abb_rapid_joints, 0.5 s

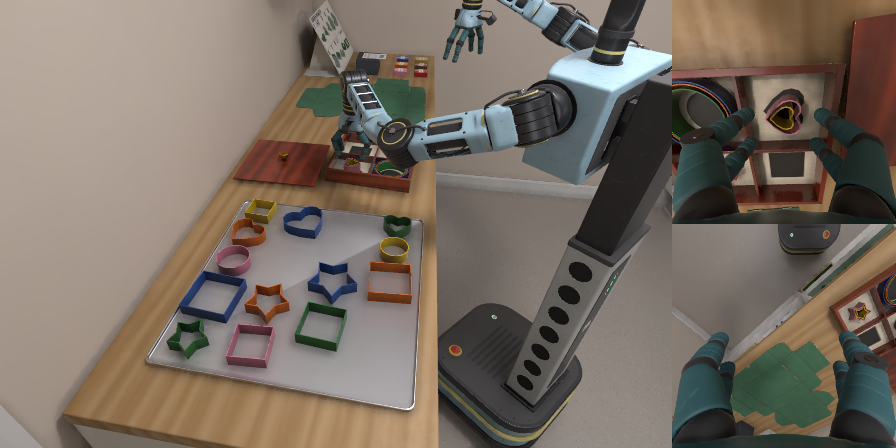R joints 96 30 -68 73 -93 115 134, 540 -180 1161, 0 0 -100, 0 100 0, 112, tips 19 -66 131, 19 66 131, -19 66 131, -19 -66 131. L joints 60 31 -48 67 -124 101 56, 583 259 934, 0 0 -100, 84 54 0, 61, tips 19 39 131, 19 -38 131, -19 -38 131, -19 38 131. Torso joints 729. Base. Camera -300 1040 1589, 61 -49 -63, -63 -77 0
T_ROB_R: MoveAbsJ [95.7,29.9,-67.7,73.3,-92.6,115.4,133.8], vmax, fine, tool0;
T_ROB_R: g_MoveTo 111.7;
T_ROB_R: Set_thumb [18.6,-65.9,131.2];
T_ROB_R: Set_index [18.6,65.7,131.2];
T_ROB_R: Set_middle [-18.6,65.7,131.2];
T_ROB_R: Set_ring [-18.6,-65.7,131.2];
T_ROB_L: MoveAbsJ [60.2,30.7,-47.8,67.3,-123.9,101.2,56.4], vmax, fine, tool0;
T_ROB_L: g_MoveTo 61.1;
T_ROB_L: Set_thumb [18.9,38.9,130.8];
T_ROB_L: Set_index [18.6,-38.4,130.7];
T_ROB_L: Set_middle [-18.6,-38.1,130.8];
T_ROB_L: Set_ring [-18.6,37.9,130.7];
Set_torso [729.4];
Set_base [0.0,0.0,0.0];

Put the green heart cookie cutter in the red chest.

T_ROB_L: MoveAbsJ [51.9,44.0,-46.2,88.4,-117.4,102.9,46.3], vmax, fine, tool0;
T_ROB_L: g_MoveTo 67.0;
T_ROB_L: Set_thumb [18.9,41.9,130.8];
T_ROB_L: Set_index [18.6,-41.6,130.7];
T_ROB_L: Set_middle [-18.6,-41.9,130.8];
T_ROB_L: Set_ring [-18.6,42.0,130.7];
Set_base [0.1,-0.2,0.0];
